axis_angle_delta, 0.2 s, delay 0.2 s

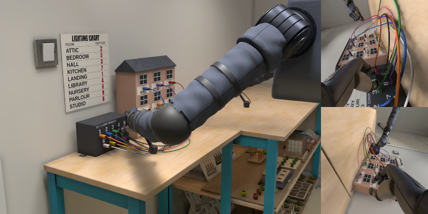R 575 -308 890, 88 11 -46, -5 99 14, 6, tips 15 32 124, 16 62 126, 6 44 74, -10 40 66, -21 39 60. L 647 141 858, 91 -3 -41, -5 98 -19, 3, tips 16 -34 124, 16 -60 127, 6 -45 63, -10 -43 56, -22 -42 51. Base. Camera -183 1057 1199, 57 -79 -21, -81 -58 -1

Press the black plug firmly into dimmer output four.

right position: 0.0 0.0 0.0; gripper: 0.6; thumb: 0.0 0.0 0.0; index: 0.0 0.0 0.0; ring: 0.0 0.0 0.0; little: 0.0 0.0 0.0
left position: -2.3 0.3 1.9; rotation: -0.28 -0.96 -0.03 0.1; gripper: 0.5; thumb: 0.0 0.2 0.0; index: -0.1 -0.2 -0.1; middle: 0.0 0.1 0.3; ring: 0.0 0.2 0.2; little: 0.0 0.1 0.2
base: 0.0 0.0 0.0
